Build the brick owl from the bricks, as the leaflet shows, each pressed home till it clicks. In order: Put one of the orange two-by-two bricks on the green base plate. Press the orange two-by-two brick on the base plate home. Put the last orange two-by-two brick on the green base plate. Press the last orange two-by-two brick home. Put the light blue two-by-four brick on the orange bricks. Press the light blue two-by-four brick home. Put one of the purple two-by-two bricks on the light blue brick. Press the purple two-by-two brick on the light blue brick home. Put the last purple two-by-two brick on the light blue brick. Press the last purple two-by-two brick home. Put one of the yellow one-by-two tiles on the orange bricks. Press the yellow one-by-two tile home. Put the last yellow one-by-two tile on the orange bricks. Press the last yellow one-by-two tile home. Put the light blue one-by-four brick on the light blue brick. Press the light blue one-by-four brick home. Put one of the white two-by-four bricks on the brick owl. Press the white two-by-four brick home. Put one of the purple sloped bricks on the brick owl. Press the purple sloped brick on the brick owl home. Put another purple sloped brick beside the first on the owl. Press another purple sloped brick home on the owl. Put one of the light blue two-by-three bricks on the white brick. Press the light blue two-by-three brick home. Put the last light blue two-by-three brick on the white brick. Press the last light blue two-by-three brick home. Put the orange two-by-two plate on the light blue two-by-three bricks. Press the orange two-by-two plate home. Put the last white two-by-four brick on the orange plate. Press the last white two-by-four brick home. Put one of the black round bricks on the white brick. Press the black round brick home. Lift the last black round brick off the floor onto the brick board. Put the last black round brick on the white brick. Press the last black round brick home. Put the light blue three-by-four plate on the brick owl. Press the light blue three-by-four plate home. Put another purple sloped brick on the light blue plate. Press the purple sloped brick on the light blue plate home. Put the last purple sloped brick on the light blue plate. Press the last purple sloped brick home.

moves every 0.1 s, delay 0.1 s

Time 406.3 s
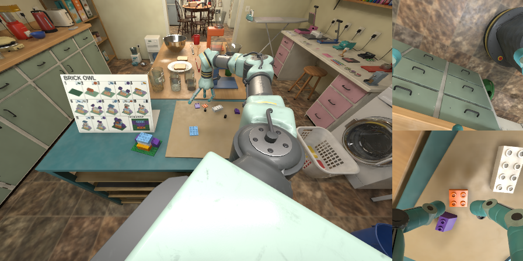C550 R512627422500600500506500400094t500474647i523513646m402557626e554555366 L371586192500600500558500582142t500582647i571459647m429459647e398546130 E446550

R500519497
R500516498
R501513499
R501512499
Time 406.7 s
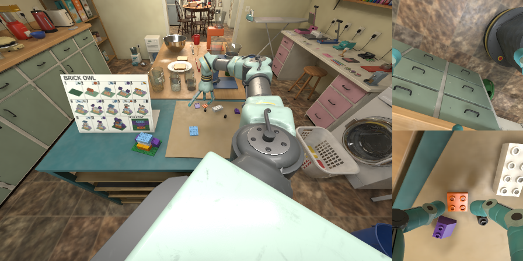C550 R512632422500600500505500400094t500474647i523513646m402557626e553557366 L371586192500600500558500582142t500582647i571459647m429459647e398546130 E446550

R501511499
R500510499
R500507499
hold
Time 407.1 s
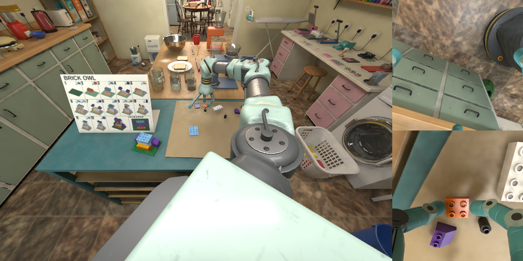C550 R512636422500600500505500400094t500474647i523513646m402557626e553559366 L371586192500600500558500582142t500582647i571459647m429459647e398546130 E446550

hold
hold
hold
Rt500507500i493496501
hold
